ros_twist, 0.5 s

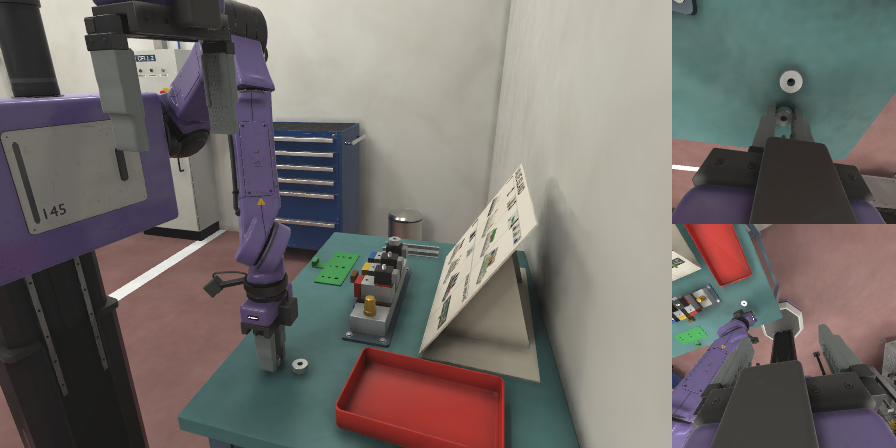R 478 -105 424, 0 0 -100, 0 -100 0, 94. L 407 77 19, 0 0 -100, 18 -98 0, 25. Base. Camera 773 -366 468, -44 82 -35, 88 47 -2

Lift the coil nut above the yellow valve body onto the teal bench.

right_twist: {linear: {x: 0.000, y: 0.000, z: 0.000}, angular: {x: 0.00, y: 0.00, z: 0.00}}
right_gripper: {position: 0.094}
left_twist: {linear: {x: 0.000, y: 0.000, z: 0.000}, angular: {x: 0.00, y: 0.00, z: 0.00}}
left_gripper: {position: 0.038}
cmd_vel: {linear: {x: 0.000, y: 0.000}, angular: {z: 0.000}}
